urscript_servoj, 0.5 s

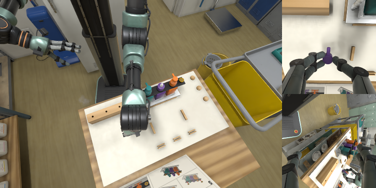R joints -42 8 136 55 -90 -83, 188 -77 196, -3 76 -65, 1 65 76, 126, tips 0 -75 146, 12 74 147, -12 74 147. L joints 18 -4 82 -4 -99 -72, 516 211 107, 1 0 -100, -31 95 0, 16, tips 0 16 145, 12 -17 146, -12 -17 147. Torso joints 945. Base. Camera 586 208 692, -38 6 -92, 4 100 5
servoj([-0.7360, 0.1432, 2.3737, 0.9648, -1.5660, -1.4480]) # right
rq_move(0) # right
set_thumb([0.000, -0.075, 0.146]) # right
set_index([0.012, 0.074, 0.147]) # right
set_middle([-0.012, 0.074, 0.147]) # right
servoj([0.3090, -0.0694, 1.4290, -0.0696, -1.7258, -1.2491]) # left
rq_move(223) # left
set_thumb([0.000, 0.016, 0.145]) # left
set_index([0.012, -0.017, 0.146]) # left
set_middle([-0.012, -0.017, 0.147]) # left
set_torso([0.945])
set_base([0.000, 0.000, 0.0000])

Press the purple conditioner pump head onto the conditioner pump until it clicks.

servoj([-0.7350, 0.1412, 2.3740, 0.9623, -1.5676, -1.4478]) # right
servoj([0.1237, 0.2266, 1.8375, 0.2461, -1.9544, -1.1787]) # left
rq_move(254) # left
set_thumb([0.000, 0.005, 0.141]) # left
set_index([0.012, -0.008, 0.143]) # left
set_middle([-0.012, -0.007, 0.143]) # left
set_base([0.000, 0.000, 0.0002])
